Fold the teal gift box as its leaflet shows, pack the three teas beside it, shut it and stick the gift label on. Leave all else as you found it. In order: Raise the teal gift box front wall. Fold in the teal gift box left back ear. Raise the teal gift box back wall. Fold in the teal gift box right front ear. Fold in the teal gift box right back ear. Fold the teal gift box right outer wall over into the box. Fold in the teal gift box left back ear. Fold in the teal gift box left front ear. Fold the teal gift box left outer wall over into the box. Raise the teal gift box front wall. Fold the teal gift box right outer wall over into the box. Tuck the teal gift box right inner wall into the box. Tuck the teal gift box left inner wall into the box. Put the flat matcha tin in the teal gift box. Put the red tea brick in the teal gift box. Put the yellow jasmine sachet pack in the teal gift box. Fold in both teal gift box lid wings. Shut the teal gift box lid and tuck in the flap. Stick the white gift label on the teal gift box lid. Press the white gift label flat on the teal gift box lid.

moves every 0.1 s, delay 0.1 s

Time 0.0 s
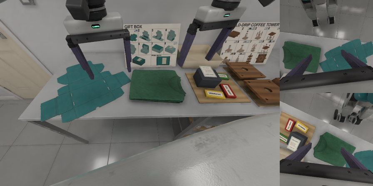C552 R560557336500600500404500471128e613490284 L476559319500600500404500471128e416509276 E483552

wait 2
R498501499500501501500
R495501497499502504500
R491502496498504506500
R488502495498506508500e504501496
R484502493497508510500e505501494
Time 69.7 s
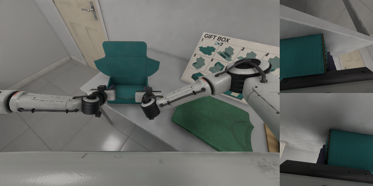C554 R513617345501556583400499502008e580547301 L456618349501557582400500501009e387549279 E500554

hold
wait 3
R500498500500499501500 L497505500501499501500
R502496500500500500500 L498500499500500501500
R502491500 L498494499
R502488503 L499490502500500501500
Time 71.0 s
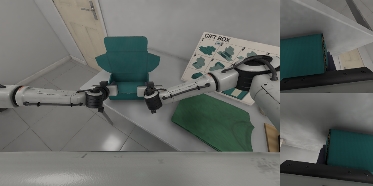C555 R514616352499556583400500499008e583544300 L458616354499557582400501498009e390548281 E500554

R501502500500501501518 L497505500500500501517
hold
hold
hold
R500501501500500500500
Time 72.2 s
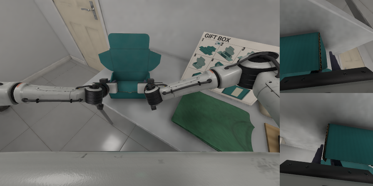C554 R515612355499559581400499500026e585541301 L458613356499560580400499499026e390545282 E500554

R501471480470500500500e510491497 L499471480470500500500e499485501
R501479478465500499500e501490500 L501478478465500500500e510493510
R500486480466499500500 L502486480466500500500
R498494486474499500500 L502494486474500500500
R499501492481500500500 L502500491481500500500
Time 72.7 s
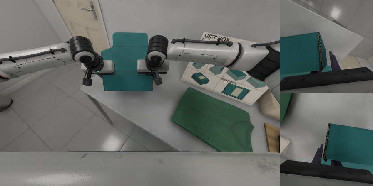C554 R515598346499593537400499500026e588534300 L458599346499593537400499499026e392537285 E500554

R499505494484500499500 L501503494483500500500
R500504495487500500490 L501503496486500500474
R500502497493500500490
R500500499499500500490 L501500499499500500500
hold
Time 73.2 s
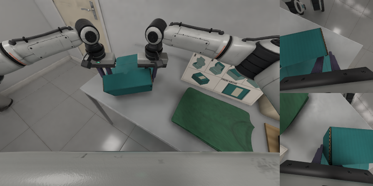C555 R515599343499600510400499500026e582535302 L459600343499599510400499500014e399536290 E500554

R498496502501500503491
R499497501500500502491
R499497501500500502491
hold
R496496500501499504493
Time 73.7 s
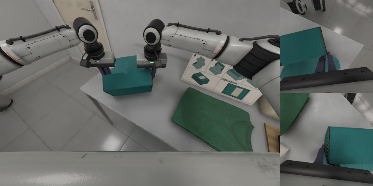C554 R515600343504599510400503501013e580535302 L459598343501599511400502500009e398536290 E500554

R497497500501499505493
R497497500501500505493
hold
hold
R497496501500500506494
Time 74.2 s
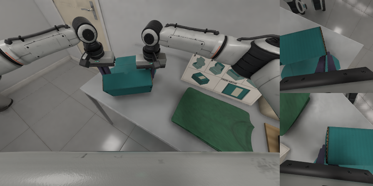C554 R515600343505599510400505500011e579534302 L459598343502599511400502499009e398536290 E500554

R497498501500500506495 L499509498
R497504501500500506495 L499515498
R496511500 L498521498
R496514500 L499524498
R496515501 L498528498
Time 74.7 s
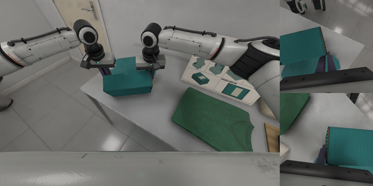C554 R515602343505599509400505499010e579536303 L459600344502599512400502499008e398537290 E500554

R494511501
R493507502 L495528496
hold
R492497502 L494520495
R492479503e504486500 L494501495
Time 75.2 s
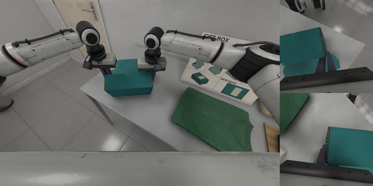C554 R516605343501600506400502499009e579538303 L459601345501599513400501499008e398538291 E500554

R492468503 L494489495
R495474502 L498489496
hold
R498496502 L501506498
R497496502502501507500 L500507498
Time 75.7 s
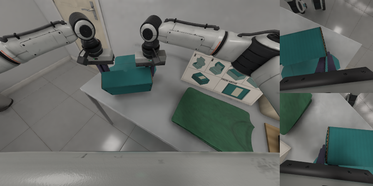C554 R515597343506599509400506499010e578532303 L459595343502599513400502499008e397535290 E500554

R496496501 L499507497
R506495500502501507514 L496504497499505502515
R530492497502502507500 L490497498502515499507
R556489493502504506500 L482491499505524497523
R577490490501506505500 L468490501507526497500e469497474
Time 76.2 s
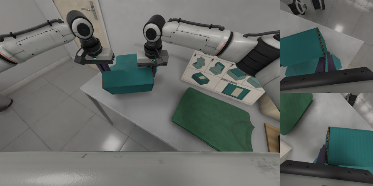C555 R518596341504599510400504499010e583532302 L461593343508599515401506511010e396535288 E500554

R500500500500500500525 L500500500500500500500
L510495500501502498485
R498502497
hold
hold
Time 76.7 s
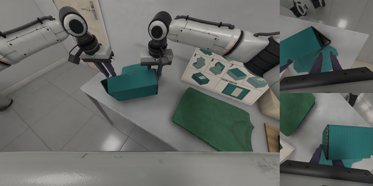C554 R520594340503599512400503500035e585532301 L464590343515597517403511520031e394535287 E500554

hold
hold
hold
hold
hold
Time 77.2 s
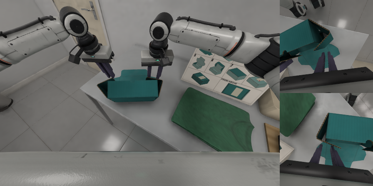C554 R520594340502599511400502500035e586532301 L464590343514598517403510520012e394535287 E500554

hold
hold
hold
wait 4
R500484500497493502526 L486498502501503494540
R499469500494485504521 L473497503502505488540
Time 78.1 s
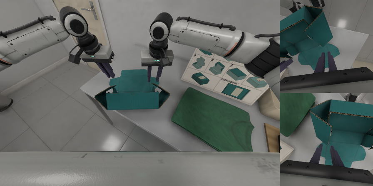C554 R520594340502599510400502498035e586532301 L464590343515597517403512521012e394535287 E500554

R497467498491479506500 L471499502502507480540
R496475493489476507509 L478502503503510474540
R494480489489474508500 L482506506504511472539
R491484485489473508500e492496502 L484510508504511472522
R489486483489474508500 L485514509504510472500e496519488
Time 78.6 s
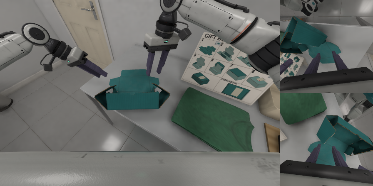C554 R518578336488599490411485457050e585529301 L451591345557580515421549538063e379543269 E500554

R488487482489474508500e485495504 L487515509504510473500e505523498
R489489482490476507500e482493505 L490514509505510475500
R490491483491478506500e484491503 L491514507504509476500
R490492483490477507500e482487502 L493510505503506482500
R489494480489476507500e477489503 L497505503
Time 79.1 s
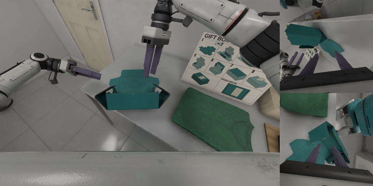C554 R513572327486592464442463427050e578525303 L444598349590542507461575553070e384557271 E500554

R489497478489475508500e476494503
R490503478489474508500e475498502 L500499500
R491508479489473508500e472504502
R491511479489473508500e471508501 L500501500500500500500
R494516479492480506500e482505501
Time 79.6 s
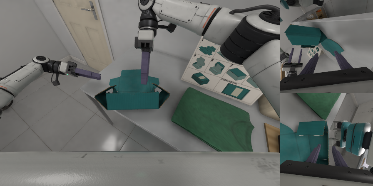C554 R508573315497580440489440420050e564523304 L444598349592540506464576554070e386559273 E500554

R498523478497491503500 L500500500
R501526478
R502524481500500500500
R500518486
R500512490
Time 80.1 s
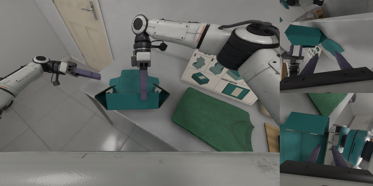C554 R507585304502577436502436423050e565528304 L444598349592539506464576554070e386559273 E500554

R500506495500501500460
R500502498500501500460
R500500500500500500460
R500500500
hold
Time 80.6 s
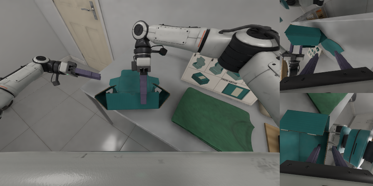C554 R507587302502577436502436423039e567530304 L444598349592539506464576554070e386559273 E500554

R500500500500500500471
hold
hold
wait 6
R499500500 L500499501
hold
